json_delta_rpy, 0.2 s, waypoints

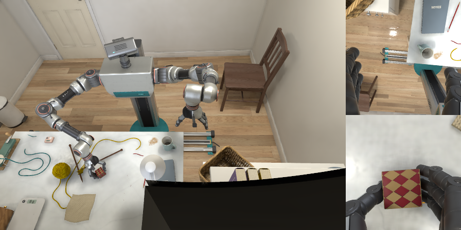R 642 -201 29, 32 27 -91, 64 -77 -1, 42, tips 0 -32 145, 23 28 147, 0 28 147, -23 28 147. L 554 424 481, 0 0 -100, 0 -100 0, 126, tips 0 76 145, 23 -74 147, 0 -74 147, -23 -74 147. Base. Camera 1116 384 1335, -59 -5 -81, -1 100 -6

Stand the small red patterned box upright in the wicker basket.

{"right": {"position": {"x": 0.0, "y": 0.0, "z": -0.1}, "grip": 0.22, "thumb": {"thumb_x": 0.0, "thumb_y": 15.6, "thumb_z": -4.0}, "index": {"index_x": 0.0, "index_y": -10.0, "index_z": -1.9}, "middle": {"middle_x": 0.0, "middle_y": -10.0, "middle_z": -1.9}, "ring": {"ring_x": 0.0, "ring_y": -10.0, "ring_z": -1.9}}, "left": {"position": {"x": 0.0, "y": -0.1, "z": 0.1}}}
